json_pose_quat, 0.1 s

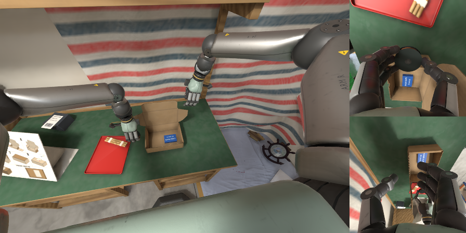R 619 -176 1016, 1 26 -96, -100 -1 -1, 40, tips 0 -30 145, 23 28 147, 0 28 147, -23 28 146. L 528 159 876, -2 1 -100, 100 -2 -2, 52, tips 0 36 145, 23 -24 147, 0 -33 147, -23 -25 147. Base. Head -10 50. Camera 132 -14 1479, 63 -11 -77, -17 -99 0
{"right": {"position": [0.619, -0.176, 1.016], "rotation": [0.099, -0.704, 0.698, 0.089], "gripper": 0.040, "thumb": [0.000, -0.030, 0.145], "index": [0.023, 0.028, 0.147], "middle": [0.000, 0.028, 0.147], "ring": [-0.023, 0.028, 0.146]}, "left": {"position": [0.528, 0.159, 0.876], "rotation": [0.009, -0.715, -0.699, 0.005], "gripper": 0.052, "thumb": [0.000, 0.036, 0.145], "index": [0.023, -0.024, 0.147], "middle": [0.000, -0.033, 0.147], "ring": [-0.023, -0.025, 0.147]}, "base": [0.000, 0.000, 0.000], "head": [-0.173, 0.873]}

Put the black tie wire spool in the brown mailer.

{"left": {"position": [0.533, 0.115, 0.876], "rotation": [0.007, -0.715, -0.699, 0.005], "gripper": 0.037, "thumb": [0.000, 0.016, 0.140], "index": [0.023, -0.014, 0.144], "middle": [0.000, -0.022, 0.145], "ring": [-0.023, -0.014, 0.144]}}
